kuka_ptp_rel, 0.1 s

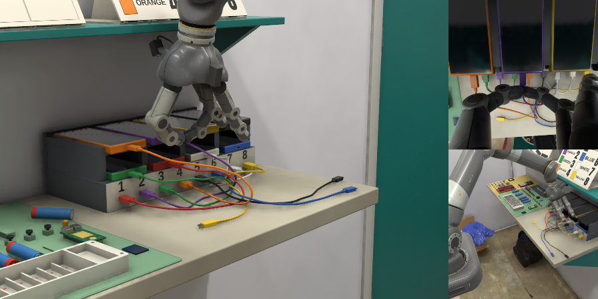R joints -48 50 -34 80 -141 -53 -64, 704 280 102, 24 -3 -97, -2 -100 3, 0, tips 0 -12 159, 30 117 164, 0 9 161, -30 115 165. Torso joints 781. Camera -205 1060 352, 70 -68 -22, -70 -72 -1

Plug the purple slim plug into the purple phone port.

SET_thumb({thumb_x 0.0, thumb_y -3.8, thumb_z -0.1})
SET_index({index_x 0.0, index_y 1.4, index_z -0.5})
SET_middle({middle_x 0.0, middle_y 5.2, middle_z 0.3})
SET_ring({ring_x 0.0, ring_y 1.5, ring_z -1.1})
